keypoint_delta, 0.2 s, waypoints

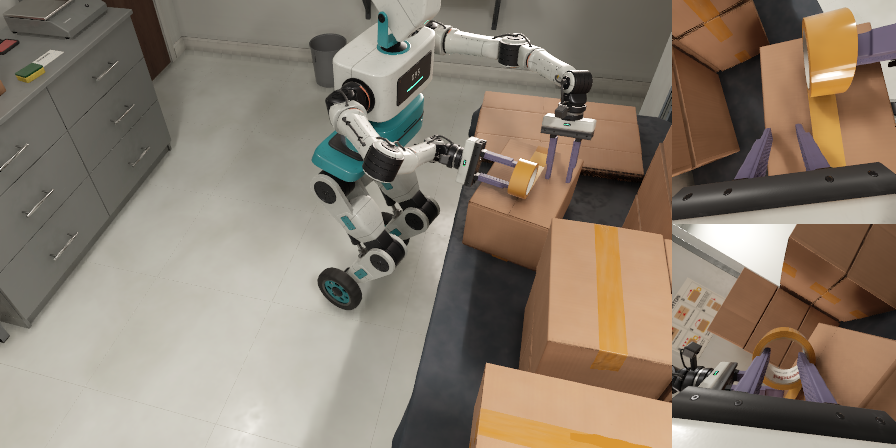R 442 1016 1141, 85 0 -53, -19 94 -30, 50. L 565 1054 1183, -7 93 -37, -86 13 49, 43. Base. Camera 1248, -4 71 70, 100 6 0

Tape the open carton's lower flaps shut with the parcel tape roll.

R489501481522491536476509464 L500508499498501503505500499
